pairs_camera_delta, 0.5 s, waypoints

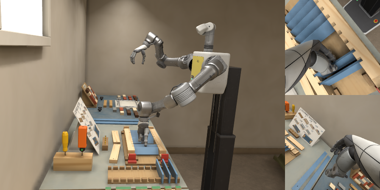R -33 -265 1987, -6 98 18, -94 0 -34, 62, tips 12 12 134, 25 90 136, 6 89 136, -11 90 131. L 17 310 1514, 2 86 -51, 15 -50 -85, 3, tips 17 -40 134, 25 -60 135, 7 -60 136, -11 -47 60. Base. Camera 1475, 6 -98 -18

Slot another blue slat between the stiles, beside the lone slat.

R: position x=+0 y=+0 z=+0 rotation rx=+0.1 ry=+0.0 rz=+0.0 grip=+1 thumb thumb_x=+0 thumb_y=+0 thumb_z=+0 index index_x=+0 index_y=+0 index_z=+0 ring ring_x=+0 ring_y=+0 ring_z=+0 | L: position x=+0 y=-2 z=+1 rotation rx=+0.0 ry=+0.0 rz=+0.1 grip=+3 thumb thumb_x=+0 thumb_y=+2 thumb_z=+0 index index_x=+0 index_y=-2 index_z=+0 middle middle_x=+0 middle_y=-2 middle_z=+0 ring ring_x=+0 ring_y=+1 ring_z=+0 | base forward=+0 left=+0 turn_left=+0.0
